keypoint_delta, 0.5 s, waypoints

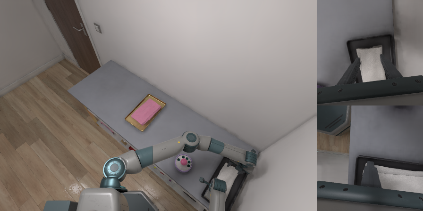R 310 1260 147, 0 100 0, 64 0 77, 0. L 497 1201 286, 3 100 4, 77 0 -63, 66. Base. Camera 1283, -1 83 56, 100 1 0

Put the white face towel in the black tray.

R500480500493499485507499510 L500500500 B500500500
